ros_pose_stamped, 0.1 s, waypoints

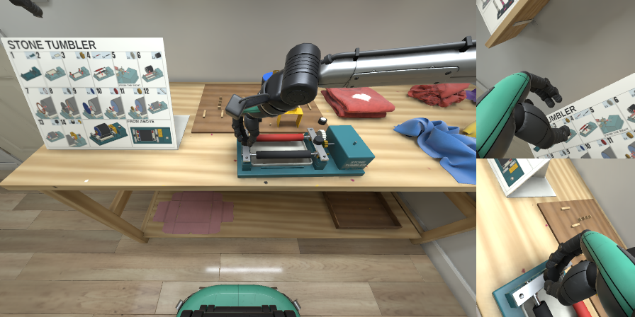R 520 -18 82, 0 1 -100, 83 56 1, 16, tips 13 27 124, 24 57 126, 5 59 125, -9 40 58, -21 40 52. L 574 335 353, 48 9 -87, -86 -15 -49, 38, tips 15 -20 125, 24 -73 125, 6 -73 125, -10 -40 66, -21 -39 59. Base. Head 0 34. Camera 201 0 374, 65 0 -76, 0 -100 0
right_pose: {position: {x: 0.5202, y: -0.0177, z: 0.0822}, orientation: {x: -0.469, y: -0.883, z: -0.003, w: 0.000}}
right_gripper: {position: 0.0159}
right_thumb: {thumb_x: 0.0135, thumb_y: 0.0273, thumb_z: 0.1239}
right_index: {index_x: 0.0240, index_y: 0.0570, index_z: 0.1255}
right_middle: {middle_x: 0.0054, middle_y: 0.0593, middle_z: 0.1250}
right_ring: {ring_x: -0.0095, ring_y: 0.0403, ring_z: 0.0579}
right_little: {little_x: -0.0212, little_y: 0.0398, little_z: 0.0523}
left_pose: {position: {x: 0.5742, y: 0.3353, z: 0.3527}, orientation: {x: -0.742, y: 0.621, z: -0.160, w: 0.197}}
left_gripper: {position: 0.0380}
left_thumb: {thumb_x: 0.0148, thumb_y: -0.0203, thumb_z: 0.1247}
left_index: {index_x: 0.0237, index_y: -0.0734, index_z: 0.1251}
left_middle: {middle_x: 0.0062, middle_y: -0.0733, middle_z: 0.1253}
left_ring: {ring_x: -0.0095, ring_y: -0.0402, ring_z: 0.0664}
left_little: {little_x: -0.0210, little_y: -0.0388, little_z: 0.0592}
base: {forward: 0.0000, left: 0.0000, turn_left: 0.000}
head: {pan: 0.001, tilt: 0.600}

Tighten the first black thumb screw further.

right_pose: {position: {x: 0.5179, y: -0.0175, z: 0.0824}, orientation: {x: -0.574, y: -0.819, z: 0.001, w: -0.002}}
right_gripper: {position: 0.0020}
right_thumb: {thumb_x: 0.0171, thumb_y: 0.0481, thumb_z: 0.1170}
right_index: {index_x: 0.0211, index_y: 0.0452, index_z: 0.1209}
right_middle: {middle_x: 0.0054, middle_y: 0.0485, middle_z: 0.1198}
right_ring: {ring_x: -0.0096, ring_y: 0.0408, ring_z: 0.0574}
right_little: {little_x: -0.0209, little_y: 0.0402, little_z: 0.0517}
left_pose: {position: {x: 0.5744, y: 0.3354, z: 0.3523}, orientation: {x: -0.741, y: 0.622, z: -0.161, w: 0.196}}
left_gripper: {position: 0.0386}
left_thumb: {thumb_x: 0.0147, thumb_y: -0.0204, thumb_z: 0.1247}
left_middle: {middle_x: 0.0062, middle_y: -0.0736, middle_z: 0.1253}
left_ring: {ring_x: -0.0096, ring_y: -0.0403, ring_z: 0.0664}
left_little: {little_x: -0.0208, little_y: -0.0388, little_z: 0.0592}
base: {forward: -0.0004, left: -0.0001, turn_left: -0.001}
